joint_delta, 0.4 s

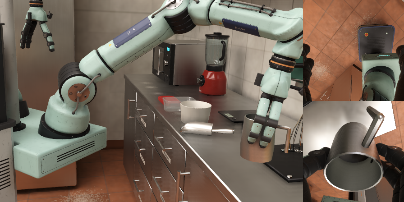R joints 39 36 -76 68 -1 109 24, 144 -802 162, -6 19 -98, -96 -28 1, 74, tips 0 -51 176, 15 47 178, -15 45 178. L joints -35 -16 -19 119 -55 101 81, 341 295 299, 0 0 -100, 0 -100 0, 152, tips 0 92 177, 15 -91 178, -15 -91 178. Torso joints 521. Camera -733 -995 447, 83 50 -24, 53 -85 4

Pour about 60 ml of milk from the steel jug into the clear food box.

R300351547661391330703486t500525496i500479497m500481497 L500500501498500502499500 T499
